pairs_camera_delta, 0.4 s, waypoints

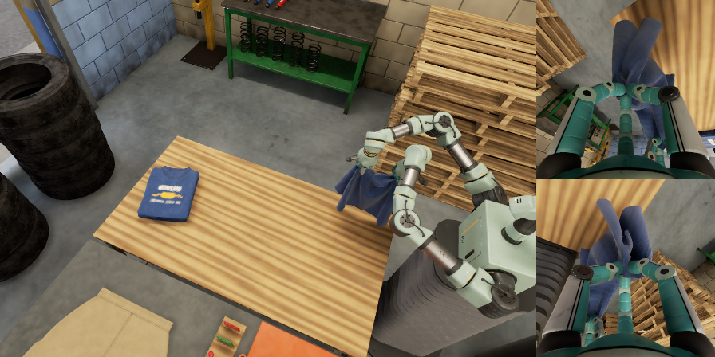R 439 -48 1526, 3 44 90, 34 -85 41, 4, tips 0 -10 143, 9 5 143, -9 4 142. L 596 2 1497, 5 40 92, -34 87 -36, 3, tips 0 10 142, 8 -4 143, -8 -4 143. Base. Camera 1604, 4 -60 -80

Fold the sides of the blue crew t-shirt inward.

R: position x=+18 y=-11 z=+10 rotation rx=+3.9 ry=+0.8 rz=-0.8 grip=+24 thumb thumb_x=+0 thumb_y=+24 thumb_z=-17 index index_x=-32 index_y=-18 index_z=-30 middle middle_x=+30 middle_y=-17 middle_z=-28 | L: position x=+2 y=-16 z=+13 rotation rx=+4.8 ry=+1.4 rz=-0.8 grip=+24 thumb thumb_x=+0 thumb_y=-23 thumb_z=-16 index index_x=-30 index_y=+17 index_z=-28 middle middle_x=+30 middle_y=+18 middle_z=-29 | base forward=+0 left=+0 turn_left=+0.0
